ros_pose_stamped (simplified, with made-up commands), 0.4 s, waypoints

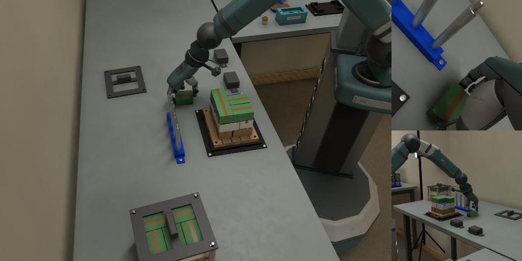R 227 -588 25, -17 8 -98, 45 -88 -15, 36, tips 16 12 124, 15 82 125, 7 43 64. Base. Camera 1054 -329 769, -67 -18 -72, -25 97 -1
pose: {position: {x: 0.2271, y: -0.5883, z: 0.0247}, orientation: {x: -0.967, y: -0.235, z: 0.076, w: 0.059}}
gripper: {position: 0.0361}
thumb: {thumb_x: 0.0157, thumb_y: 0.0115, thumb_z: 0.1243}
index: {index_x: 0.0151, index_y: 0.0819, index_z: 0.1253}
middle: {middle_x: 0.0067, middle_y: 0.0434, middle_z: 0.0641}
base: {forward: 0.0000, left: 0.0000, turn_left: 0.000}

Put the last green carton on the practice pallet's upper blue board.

pose: {position: {x: 0.2295, y: -0.5788, z: 0.0601}, orientation: {x: -0.941, y: -0.313, z: 0.123, w: 0.042}}
gripper: {position: 0.0214}
thumb: {thumb_x: 0.0162, thumb_y: 0.0230, thumb_z: 0.1234}
index: {index_x: 0.0161, index_y: 0.0707, index_z: 0.1245}
middle: {middle_x: 0.0067, middle_y: 0.0444, middle_z: 0.0627}
base: {forward: 0.0001, left: 0.0000, turn_left: 0.000}
